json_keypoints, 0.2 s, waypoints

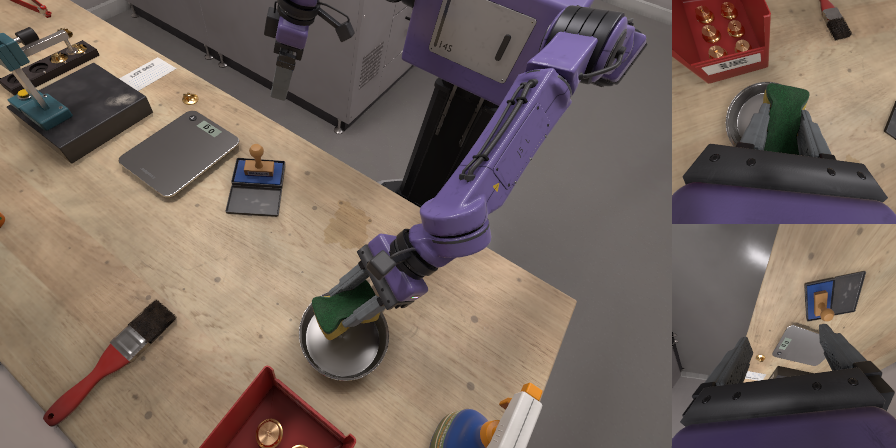R 496 -246 195, 14 -20 -97, 83 56 0, 94. L 769 111 108, 56 -33 -76, -50 -86 1, 40. Camera 959 185 647, -47 -27 -84, -59 81 7
{"right": {"points": [479.5, -221.6, 311.0, 448.8, -277.9, 194.7, 543.0, -213.6, 194.5]}, "left": {"points": [701.5, 150.9, 198.9, 753.9, 84.8, 108.3, 784.2, 137.1, 107.9]}}

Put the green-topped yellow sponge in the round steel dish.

{"right": {"points": [479.2, -221.3, 310.8, 449.1, -278.2, 194.6, 542.7, -213.1, 194.4]}, "left": {"points": [713.4, 159.3, 186.0, 774.7, 101.5, 95.8, 797.7, 155.3, 95.9]}}
